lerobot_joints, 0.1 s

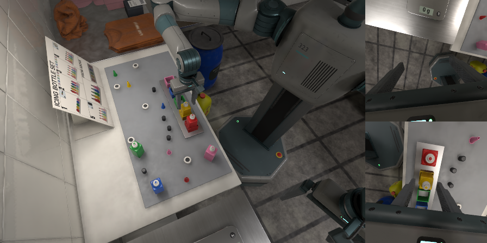R joints 82 62 -84 132 -94 91 1, 450 -299 123, 0 1 -100, 93 -36 0, 60. L joints 89 46 -63 110 -82 115 -114, 551 262 297, 0 0 -100, 0 -100 0, 128. Torso joints 710. Base. Camera 826 55 876, -35 -35 -87, -73 69 2
{"right_j1.pos": 82.2, "right_j2.pos": 62.4, "right_j3.pos": -84.4, "right_j4.pos": 132.0, "right_j5.pos": -93.8, "right_j6.pos": 91.1, "right_j7.pos": 0.6, "right_grip.pos": 47, "left_j1.pos": 88.6, "left_j2.pos": 45.7, "left_j3.pos": -63.1, "left_j4.pos": 109.6, "left_j5.pos": -81.8, "left_j6.pos": 114.7, "left_j7.pos": -114.5, "left_grip.pos": 100, "t1.pos": 710.1, "forward.pos": 0.0, "left.pos": 0.0, "turn_left.pos": 0.0}

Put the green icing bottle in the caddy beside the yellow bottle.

{"right_j1.pos": 86.4, "right_j2.pos": 61.1, "right_j3.pos": -81.6, "right_j4.pos": 129.2, "right_j5.pos": -88.4, "right_j6.pos": 95.0, "right_j7.pos": -2.5, "right_grip.pos": 47, "left_j1.pos": 88.6, "left_j2.pos": 45.6, "left_j3.pos": -63.1, "left_j4.pos": 109.5, "left_j5.pos": -81.8, "left_j6.pos": 114.7, "left_j7.pos": -114.6, "left_grip.pos": 100, "t1.pos": 710.0, "forward.pos": 0.1, "left.pos": -0.1, "turn_left.pos": 0.0}
